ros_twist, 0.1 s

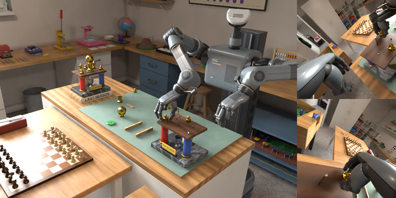R 643 29 177, 4 2 -100, 87 -48 3, 30, tips 16 23 124, 26 70 125, 6 70 125, -13 40 67. L 581 313 251, 0 0 -100, -97 26 0, 35, tips 17 -21 123, 26 -72 124, 6 -72 124, -13 -40 66. Base. Camera 1521 832 799, -63 -66 -40, -73 68 2

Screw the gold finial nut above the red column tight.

right_twist: {linear: {x: 0.001, y: 0.000, z: -0.011}, angular: {x: -0.09, y: -0.03, z: 1.97}}
right_gripper: {position: 0.031}
right_thumb: {thumb_x: 0.000, thumb_y: 0.000, thumb_z: 0.000}
right_index: {index_x: 0.000, index_y: 0.000, index_z: 0.000}
right_middle: {middle_x: 0.000, middle_y: 0.000, middle_z: 0.000}
right_ring: {ring_x: 0.000, ring_y: 0.000, ring_z: 0.000}
left_twist: {linear: {x: 0.000, y: 0.000, z: 0.000}, angular: {x: 0.00, y: 0.00, z: 0.00}}
left_gripper: {position: 0.035}
left_thumb: {thumb_x: 0.000, thumb_y: 0.000, thumb_z: 0.000}
left_index: {index_x: 0.000, index_y: 0.000, index_z: 0.000}
left_middle: {middle_x: 0.000, middle_y: 0.000, middle_z: 0.000}
left_ring: {ring_x: 0.000, ring_y: 0.000, ring_z: 0.000}
cmd_vel: {linear: {x: 0.000, y: 0.000}, angular: {z: 0.00}}
